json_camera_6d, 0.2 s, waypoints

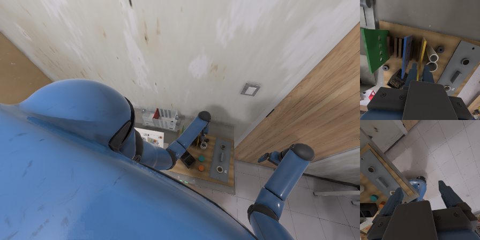R 516 265 693, 0 57 82, 79 50 -35, 94. L 144 111 889, 0 57 82, 97 18 -13, 18. Base. Head 38 55. Camera 936, 0 -57 -82
{"right": {"position": [0.516, 0.265, 0.693], "rotation": [0.616, -0.645, 0.452, 0.788, 0.504, -0.353], "gripper": 0.094}, "left": {"position": [0.144, 0.111, 0.889], "rotation": [0.225, -0.797, 0.560, 0.974, 0.185, -0.129], "gripper": 0.018}, "base": [0.000, 0.000, 0.000], "head": [0.663, 0.960]}

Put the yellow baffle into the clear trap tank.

{"right": {"position": [0.516, 0.265, 0.693], "rotation": [0.616, -0.646, 0.452, 0.788, 0.504, -0.353], "gripper": 0.094}, "left": {"position": [0.144, 0.113, 0.892], "rotation": [0.226, -0.797, 0.560, 0.974, 0.185, -0.129], "gripper": 0.018}, "base": [0.000, 0.000, -0.001], "head": [0.663, 0.960]}
